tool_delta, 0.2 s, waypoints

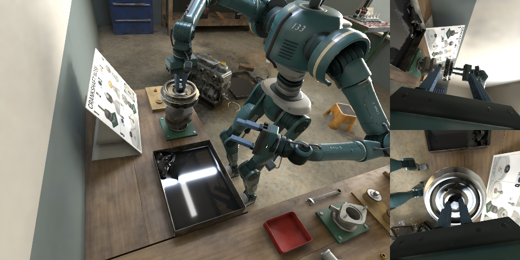R -10 465 717, 0 100 0, -88 0 -48, 18. L 193 477 497, -92 0 39, 2 -100 3, 66. Base. Camera 699, 7 70 71, 99 -11 0

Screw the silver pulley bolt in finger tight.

R500500500500500549482 L499501500 B500500500
